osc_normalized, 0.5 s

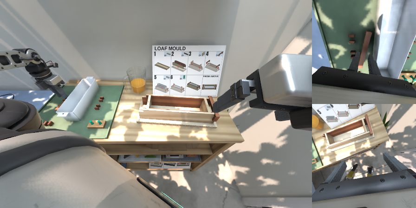R 313 -58 318, 38 14 -91, 34 -94 0, 110. L 211 696 88, 0 0 -100, 31 -95 0, 25. Base. Head 30 48. Camera 108 40 481, 58 34 -74, 50 -87 0

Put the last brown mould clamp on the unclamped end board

[0.000, 0.000, 0.000, 0.000, 0.000, 0.000, -1.00, -0.011, -0.004, -0.140, -0.013, -0.007, -0.001, 0.55, 0.000, 0.000, 0.000, 0.000, 0.000]
